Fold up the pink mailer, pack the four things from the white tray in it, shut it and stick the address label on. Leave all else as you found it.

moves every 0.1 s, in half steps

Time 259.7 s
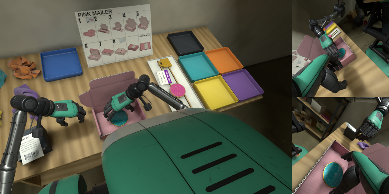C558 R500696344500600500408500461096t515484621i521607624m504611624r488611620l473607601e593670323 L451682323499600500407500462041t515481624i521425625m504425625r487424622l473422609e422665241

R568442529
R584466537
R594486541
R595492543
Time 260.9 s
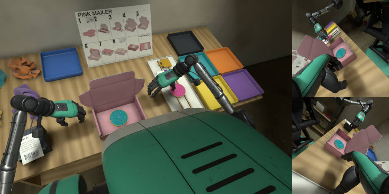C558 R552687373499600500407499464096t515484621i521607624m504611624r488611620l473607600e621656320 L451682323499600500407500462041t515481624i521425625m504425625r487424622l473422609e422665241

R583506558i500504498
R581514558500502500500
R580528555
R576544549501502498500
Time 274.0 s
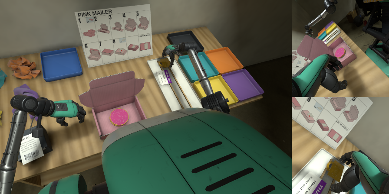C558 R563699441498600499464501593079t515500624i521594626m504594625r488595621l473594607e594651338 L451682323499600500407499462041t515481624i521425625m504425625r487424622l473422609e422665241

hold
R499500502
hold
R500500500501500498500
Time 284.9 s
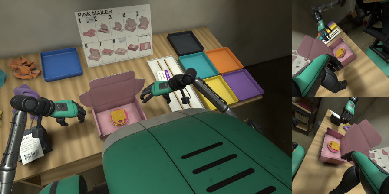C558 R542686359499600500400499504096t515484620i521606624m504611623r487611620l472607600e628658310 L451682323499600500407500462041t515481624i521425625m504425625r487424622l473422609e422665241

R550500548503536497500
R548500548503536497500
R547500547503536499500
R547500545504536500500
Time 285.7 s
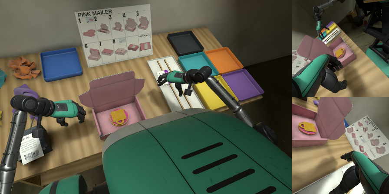C558 R560687379503600504415500552096t515484620i521606624m504611623r488611619l472607600e635653305 L451682323499600500407500462041t515481624i521425625m504425625r487424622l473422609e422665241

R502510563504536495500
R501510562506536496500
R501510562506536496500
R501510562506536496500
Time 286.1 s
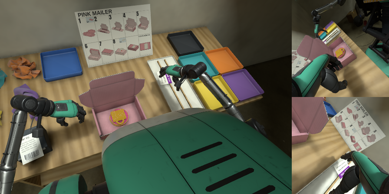C558 R560689392507600506431501573096t515484620i521606624m504611623r488611619l472607600e630657310 L451682323499600500407499462041t515481624i521425625m504425625r487424622l473422609e422665241

R501510562504536495500
R499512561504536495500
R494520564504536495500
R488530566506536496500
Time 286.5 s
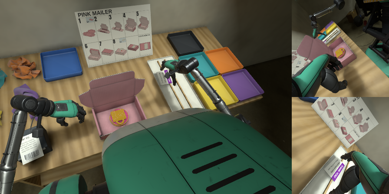C558 R560692405511599505452501588096t515484620i521606624m504611623r488611619l472607600e620661317 L451682323499600500407499462041t515481624i521425625m504425625r487424622l473422609e422665241

R482550561504532495500
R479564550504524495500
R485548529504514495500
hold
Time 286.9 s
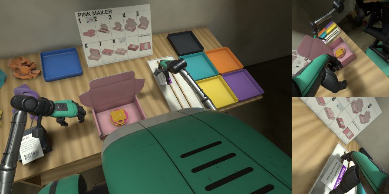C558 R557702414515599505466500594096t515484620i521606624m504611623r488611619l472607600e609665321 L451682323499600500407500462041t515481624i521425625m504425625r487424622l473422609e422665241

hold
hold
R498506499t500497499i500507496m500502499r500503498l500503497
R497514501t500495497i500509495m500504497r500505497l500504497
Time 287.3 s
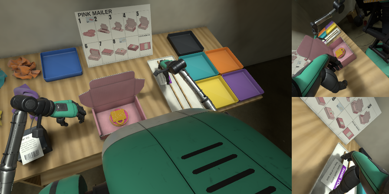C558 R557703414515599506466500594096t515482620i521608623m504612622r487612618l473608600e609665321 L451682323499600500407500462041t515481624i521425625m504425625r487424622l473422609e422665241

R497516501m500504498
R498516499i500506496
R498516499t500499500i501504497l499503498
R500516500i501504497
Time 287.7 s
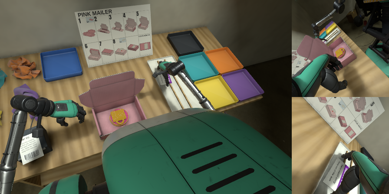C558 R557706414515599506466500594096t515479618i521611622m504615620r487616617l472611597e608666321 L451682323499600500407500462041t515481624i521425625m504425625r487424622l473422609e422665241

R499514502i501504497
R499514502i500504497
Ri500504497
R500502500i500504497
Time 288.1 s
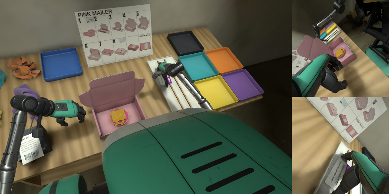C558 R556709414515599506466500594096t515479618i521611622m504615620r487616617l472612597e608666320 L451682323499600500407500462041t515481624i521425625m504425625r487424622l473422609e422665241

Ri500504497
Ri500504497
Rt500504502i500497501m500496502r500497502l500498501
Rt500506503i500490503m500494503r500495503l500496503
Rt500506503r500494503l500496503
Rt500504503i500495501m500495503r500494503l500495504
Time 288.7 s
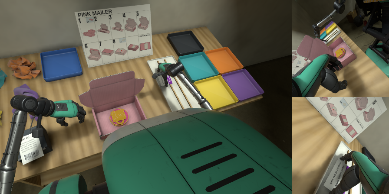C558 R556709414515599506466500594096t515484621i520598626m504610623r488610620l472608600e608666320 L451682323499600500407500462041t515481624i521425625m504425625r487424622l473422609e422665241

Rt500503502m500495502r500495502l500495503
Rt500499499i501506498m500495501r500496502l500494504
Rm500495501r500496501
Rm500494500r500494500l500499501
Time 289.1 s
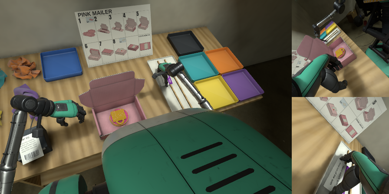C558 R556709414515599506466500594096t515483620i521599626m504603625r488605622l472602604e607666320 L451682323499600500407500462041t515481624i521425625m504425625r487424622l473422609e422665241

Rm500494500l500498501
Rt500491495m500495500r500496500l500497502
Rt500486491m500494500r500495500l500496502
Rm500495500r500495500l500496502
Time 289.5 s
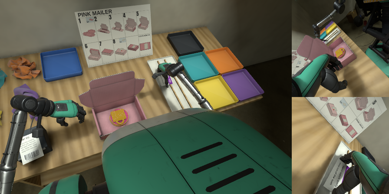C558 R556709414515599506466500594096t515472614i521599626m504596625r488598622l472598606e608666320 L451682323499600500407500462041t515481624i521425625m504425625r487424622l473422609e422665241

Rm500495500r500495500
Rt500497498m500495500r500495500
Rm500495500r500495500l500496502
Rm500495500r500495500
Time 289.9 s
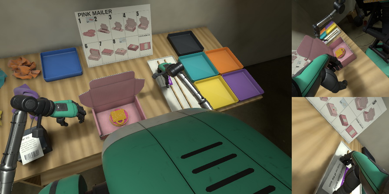C558 R556709414515599506466500594096t515468611i521599626m504590625r488591621l472594607e608666320 L451682323499600500407500462041t515481624i521425625m504425625r487424622l473422609e422665241

Rm500495500r500495500l500496502
Rm500495500r500495500l500496501
Rm500495500r500495500l500496501
Rm500495500r500495500l500496500
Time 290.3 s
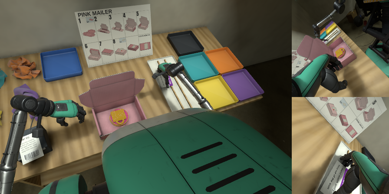C558 R556709414515599506466500594096t515468611i521599626m504584625r488585621l473586610e608666320 L451682323499600500407500462041t515481624i521425625m504425625r487424622l473422609e422665241

Rm500495500r500495500l500499499
Rm500495500r500495500l499501499
Rm500495500r500495500l499503498
Rm500495500r500495500l499503498
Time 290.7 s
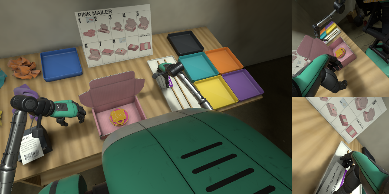C558 R556709414515599506466500594096t515468611i521599626m504577625r488579621l473583611e608666320 L451682323499600500407500462041t515481624i521425625m504425625r487424622l473422609e422665241

Rm500495500r500495500l499503498
Rm500495500r500495500l499508498
Rm500495500r500495500
Rm500495500r500495500
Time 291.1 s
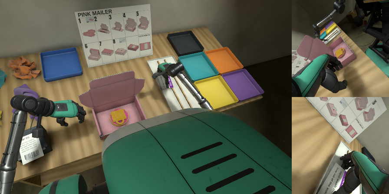C558 R556709414515599506466500594096t515468611i521599626m504571625r488573621l473589609e608666320 L451682323499600500407500462041t515481624i521425625m504425625r487424622l473422609e422665241

Rm500495500r500495500
Rm500495500r500495500
Rm500495500r500495500
Rm500495500r500495500
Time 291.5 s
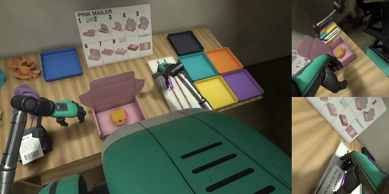C558 R556709414515599506466500594096t515468611i521599626m504565625r488567621l472590609e608666320 L451682323499600500407500462041t515481624i521425625m504425625r487424622l473422609e422665241

Rm500495500r500495500
Rm500495500r500495500
Rm500495500r500495500
Ri500504499m500495500r500495500
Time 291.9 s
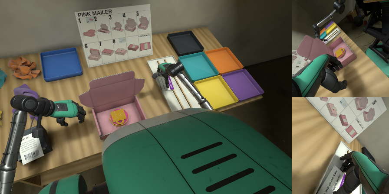C558 R556709414515599506466500594096t515468611i521600626m504559625r488561621l472590609e608666320 L451682323499600500407500462041t515481624i521425625m504425625r487424622l473422609e422665241

Rm500495500r500495500
Rm500495500r500495500
Rm500495500r500495500
Rt500502501i500499500m500500499r499510501
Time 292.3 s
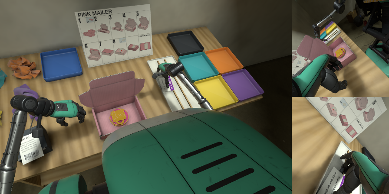C558 R556709414515599506466500594095t515468611i521603625m504553626r488555622l472590609e608666320 L451682323499600500407500462041t515481624i521425625m504425625r487424622l473422609e422665241

Rt500506504i500496501m500499499r500518500
Rt500510506i500494502m500498499
Rt500510506i500494502m500497499r500509500
hold
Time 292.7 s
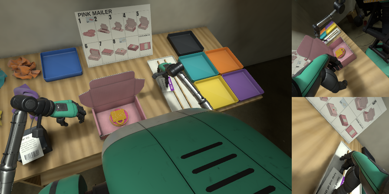C558 R556709414515599506466500594081t515478617i521597627m504551624r488573622l472591609e608666320 L451682323499600500407500462041t515481624i521425625m504425625r487424622l473422609e422665241

Rt500505502i500497501r500499500
Rt500505501i500497500m500498499
Rt500505502i500497500m500497500r500498500
Rt500505502i500497500m500496500r500498500
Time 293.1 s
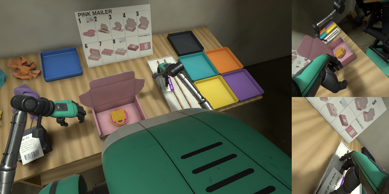C558 R556708414515599506466500594075t515482619i521593627m504550625r488571622l472591609e607666320 L451682323499600500407500462041t515481624i521425625m504425625r487424622l473422609e422665241

Rr500498500
Rt500504502i500498500m500496499r500498500
Rt500504501i500498499r500498500
Rt499504501m500496498
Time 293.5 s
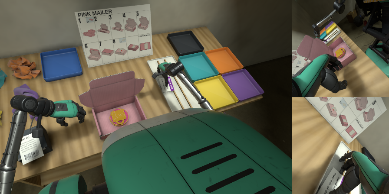C558 R556708414515599506466500594070t515484620i521590627m504549625r488569622l472591609e607666321 L451682323499600500407500462041t515481624i521425625m504425625r487424622l473422609e422665241

R501492498t498503501i500502499m500504501r500504501l500502499
R501472498t500500501i500511498m499530504r499521502l500506497
R504464489t501497500i500519496m499553501r500538498l500516492
R510470472t501496499i500518495m500550497r500530498l499520489
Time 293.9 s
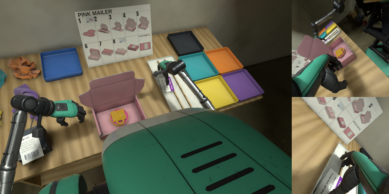C558 R557703412515599506466500594096t515484620i521605624m503589629r487597623l473599605e609665321 L451682323499600500407500462041t515481624i521425625m504425625r487424622l473422609e422665241

R516484451r501518497l499515492
R520490441m501516495r500510497l499508495
R515498452l500503498
R508500477
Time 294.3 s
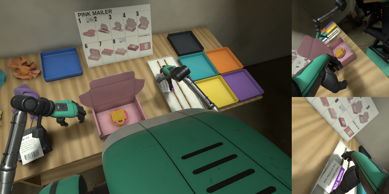C558 R560702403515599506466499594096t515482620i521612621m504612623r487611619l472610598e617665314 L451682323499600500407500462041t515481624i521425625m504425625r487424622l473422609e422665241

Rm500501499r500502499
hold
hold
hold
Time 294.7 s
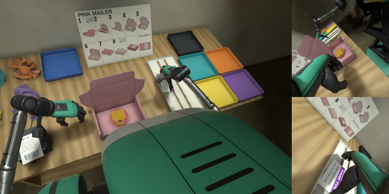C558 R560702403515599506466500594096t515482620i521612621m504612622r487613618l472610598e617665314 L451682323499600500407500462041t515481624i521425625m504425625r487424622l473422609e422665241

R501506496t500503502i500497502m500497502r500497502l500497502
R501512496500502500500t500504501i500497501m500499500
R501516496500504500500t500502501i500497501m500498501r500498501
R501516496500504500500t500504501i500496501r500499500
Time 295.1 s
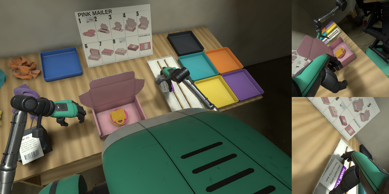C558 R560704402516599506467500595096t515485621i521608622m504610623r488610620l472607600e617666313 L451682323499600500407500462041t515481624i521425625m504425625r487424622l473422609e422665241

R502516494500504500500t500509503i500495502m500497501
R502516494500504500500t500499500i500501500m501500500
R502516494t500503501i500499500m500498500
R501514496501504498500t500495498i500503499m500501500
